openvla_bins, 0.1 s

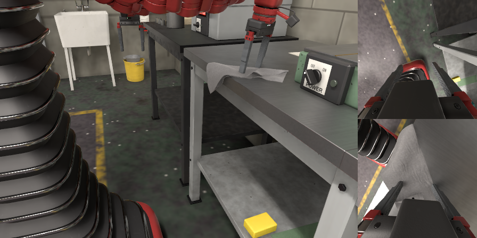R 223 -164 791, -10 84 53, 73 -30 62, 80. L -206 -314 1135, 1 89 45, 100 -2 2, 80. Camera 1087, -1 -89 -45

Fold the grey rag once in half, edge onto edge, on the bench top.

138 125 134 129 132 129 255 128 128 128 128 128 128 255
